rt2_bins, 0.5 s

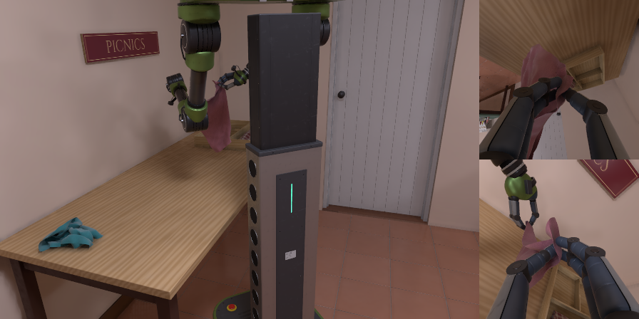R 677 -47 453, 63 72 -27, 67 -34 66, 0, tips 0 -8 144, 12 3 146, -12 2 147. L 713 120 328, 30 -52 -80, 95 26 19, 0, tips 0 5 146, 12 -4 147, -12 -5 148. Base. Camera -1192 591 726, 88 -34 -34, -38 -93 -3

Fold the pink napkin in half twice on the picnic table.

0 140 132 117 159 175 124 255 128 128 128 128 128 128 128 128 128 133 161 161 164 124 139 255 128 128 128 128 128 128 128 128 128 128 128 128
